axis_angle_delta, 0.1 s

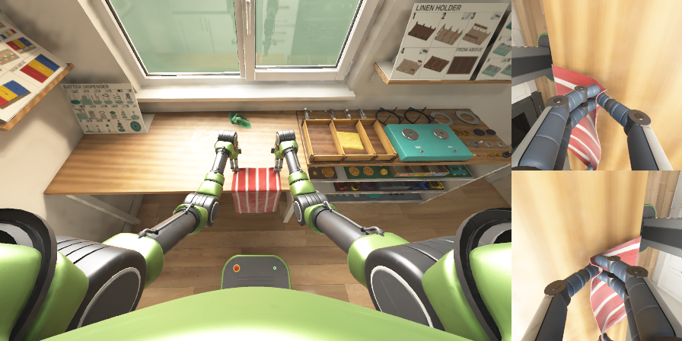R 623 -120 821, -36 6 -93, -93 -2 36, 0, tips 0 -5 146, 12 6 147, -12 5 147. L 620 110 821, -36 -6 -93, 93 -3 -36, 0, tips 0 6 146, 12 -4 147, -12 -3 148. Base. Head 0 58. Camera 104 0 1636, 53 0 -85, 0 -100 0

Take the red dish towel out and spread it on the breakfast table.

right position: 1.3 0.0 0.0; thumb: 0.0 3.1 -2.1; index: 0.0 -2.6 -1.5; middle: 0.0 -2.4 -1.4
left position: 1.3 0.0 0.0; thumb: 0.0 -1.2 -0.6; index: 0.0 1.0 -0.4; middle: 0.0 1.1 -0.5
base: 0.0 0.0 0.0
